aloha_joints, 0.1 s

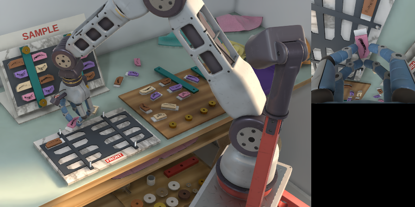R joints -7 34 103 -10 44 22, 842 34 76, 0 -12 -99, 99 -14 1, 20, tips 18 -17 146, 18 19 146, -18 8 143, -18 -8 143. Torso joints 383. Base. Camera 94 1056 1051, 34 -73 -59, -89 -46 5
[-0.116, 0.589, 1.801, -0.170, 0.776, 0.385, 0.16, 0.018, -0.017, 0.146, 0.018, 0.019, 0.146, -0.018, 0.008, 0.143, -0.018, -0.008, 0.143, 0.383, 0.000, 0.000, 0.000]

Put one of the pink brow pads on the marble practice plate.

[-0.119, 0.600, 1.812, -0.149, 0.807, 0.770, 0.04, 0.018, -0.010, 0.143, 0.018, 0.007, 0.142, -0.018, 0.008, 0.142, -0.018, -0.008, 0.142, 0.383, 0.000, 0.000, 0.000]
